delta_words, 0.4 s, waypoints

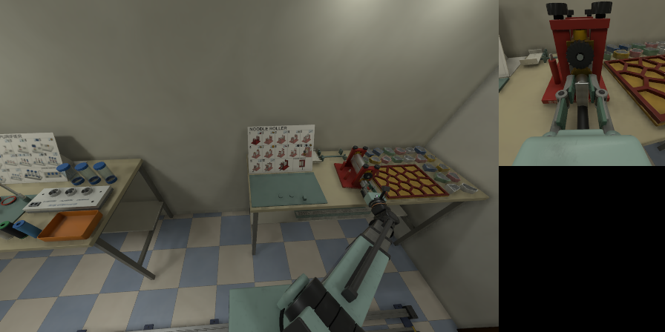R 655 720 603, 13 7 99, 99 -2 -13, 23. Base. Camera 791, 0 69 72, 100 0 0

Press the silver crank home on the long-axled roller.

R right 1 away 7 tipaway 0 close 13 B500500500
